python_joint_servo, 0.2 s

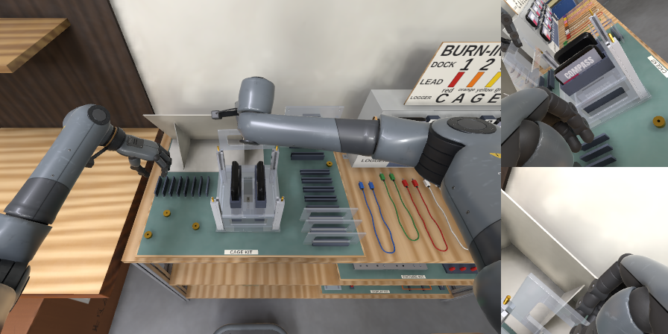R joints 70 37 -78 94 39 -66 76, 647 14 295, 3 1 -100, 99 13 3, 1, tips 17 36 123, 24 54 125, 6 54 124, -13 51 121. L joints 22 43 -11 89 80 -87 -63, 554 287 211, -1 0 -100, -17 99 0, 33, tips 17 -22 124, 26 -71 124, 6 -71 124, -15 -71 121. Torso joints 885. Base. Head -1 52. Camera 126 -1 774, 62 -1 -78, -1 -100 0
right.servo_j([1.217, 0.651, -1.357, 1.647, 0.682, -1.144, 1.320])
right.gripper.move(0.001)
right.move_thumb(0.017, 0.036, 0.123)
right.move_index(0.024, 0.054, 0.125)
right.move_middle(0.006, 0.054, 0.124)
right.move_ring(-0.013, 0.051, 0.121)
left.servo_j([0.381, 0.754, -0.190, 1.562, 1.401, -1.511, -1.100])
left.gripper.move(0.033)
left.move_thumb(0.017, -0.022, 0.124)
left.move_index(0.026, -0.071, 0.124)
left.move_middle(0.006, -0.071, 0.124)
left.move_ring(-0.015, -0.071, 0.121)
torso.move(0.885)
base.move(0.000, 0.000, 0.000)
head.move(-0.011, 0.900)

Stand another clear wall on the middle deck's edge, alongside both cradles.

right.servo_j([1.213, 0.649, -1.356, 1.642, 0.676, -1.141, 1.329])
right.gripper.move(0.000)
right.move_thumb(0.019, 0.054, 0.116)
right.move_index(0.023, 0.042, 0.120)
right.move_middle(0.006, 0.051, 0.122)
right.move_ring(-0.013, 0.048, 0.120)
left.servo_j([0.381, 0.753, -0.190, 1.561, 1.401, -1.511, -1.101])
left.move_index(0.025, -0.071, 0.124)
